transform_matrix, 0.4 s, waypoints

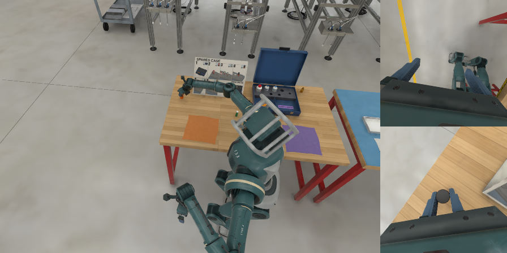R 642 -550 60, 43 -26 -87, -52 -85 0, 28. L 289 352 216, 0 0 -100, 0 -100 0, 110. Base. Camera 166 657 1272, 20 -59 -79, -95 -32 0
right matrix: 0.737 -0.524 0.426 0.642 -0.454 -0.851 -0.263 -0.550 0.500 0.001 -0.866 0.060; gripper: 0.028
left matrix: 1.000 0.001 0.000 0.289 0.001 -1.000 0.000 0.352 0.000 0.000 -1.000 0.216; gripper: 0.110
base: 0.000 0.000 0.000

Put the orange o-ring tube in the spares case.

right matrix: 0.738 -0.525 0.424 0.620 -0.455 -0.851 -0.262 -0.547 0.499 0.001 -0.867 0.130; gripper: 0.022
left matrix: 1.000 0.001 0.001 0.289 0.001 -1.000 -0.001 0.352 0.001 0.001 -1.000 0.216
base: 0.000 0.000 0.001
